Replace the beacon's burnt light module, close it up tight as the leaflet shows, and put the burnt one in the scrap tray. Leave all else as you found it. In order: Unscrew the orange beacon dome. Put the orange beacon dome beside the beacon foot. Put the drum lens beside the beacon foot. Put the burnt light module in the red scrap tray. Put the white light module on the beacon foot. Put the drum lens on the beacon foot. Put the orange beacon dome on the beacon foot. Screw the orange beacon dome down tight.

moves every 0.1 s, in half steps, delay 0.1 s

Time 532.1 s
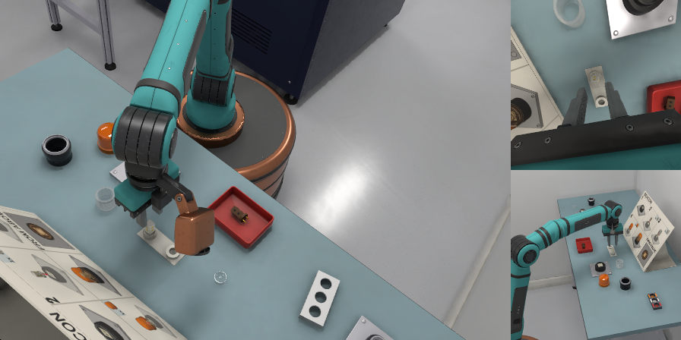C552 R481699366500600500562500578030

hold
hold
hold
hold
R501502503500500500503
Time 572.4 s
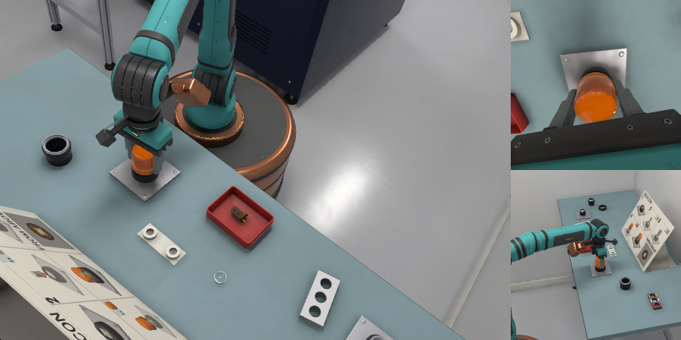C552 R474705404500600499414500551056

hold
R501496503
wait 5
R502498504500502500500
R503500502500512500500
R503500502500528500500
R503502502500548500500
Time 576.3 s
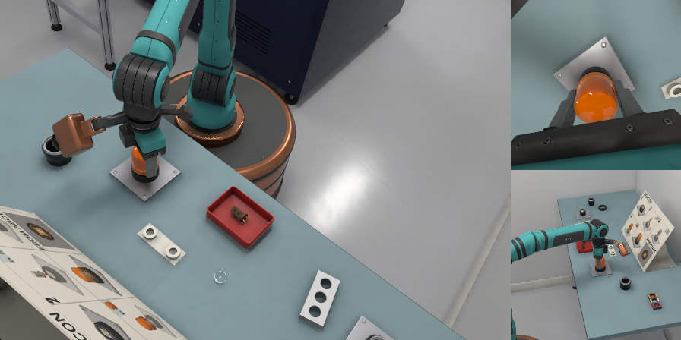C552 R474705404499600500545500411056

R503500502499600497500
R503500502498600499500
R503500502498600499500
R503500502498600499500
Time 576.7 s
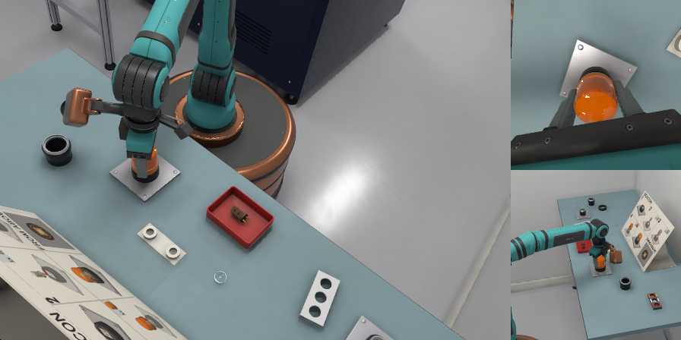C552 R474705404499600500490500400056

R503500502498600499500
R503498502498600499500
R503500502498600499500
R503500502498598499500
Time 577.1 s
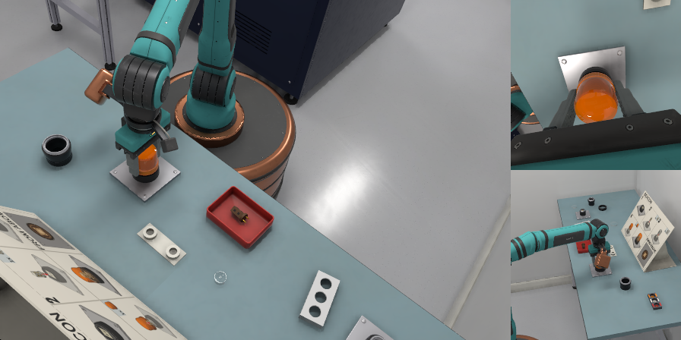C552 R474705404499600500439499421056

R503500502498592499500
R503500502498584499500
R503500502498568499500
R503500502498552499500
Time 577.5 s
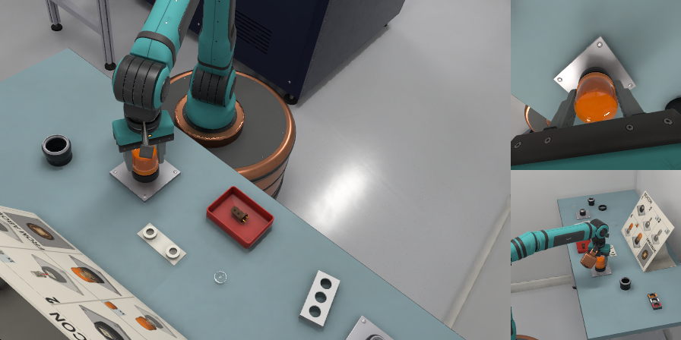C552 R474705404499600500407499463056

R503500502498532499500
hold
hold
hold
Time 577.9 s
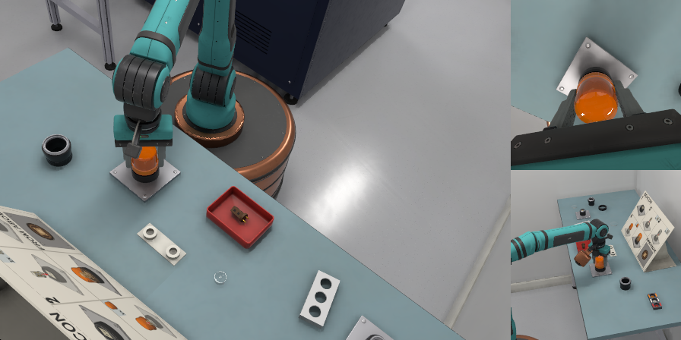C552 R474705404499600500401499485056

hold
R501498503
hold
hold
hold
R501496503
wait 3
R501496503500500500514
R501498503500500500512
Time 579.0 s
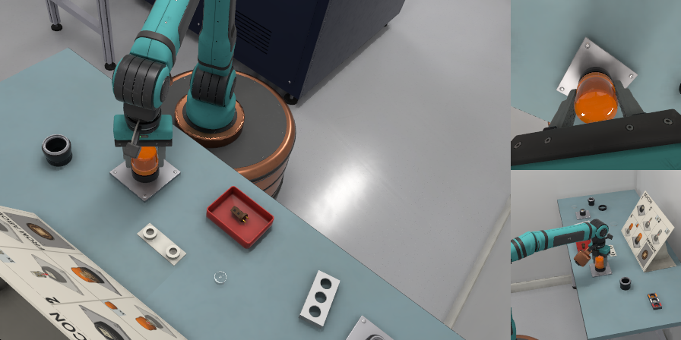C552 R474705404499600499401499485056

hold
R499498502500490500500
R499498502500476500500
R501498503500464500500
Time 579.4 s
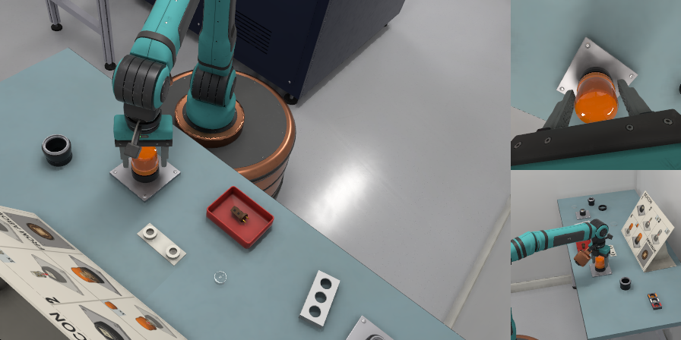C552 R474705404499600500401499484068

R501498503500458500500
R501498503500444500500
R501498503500428500500
R501498503500406500500
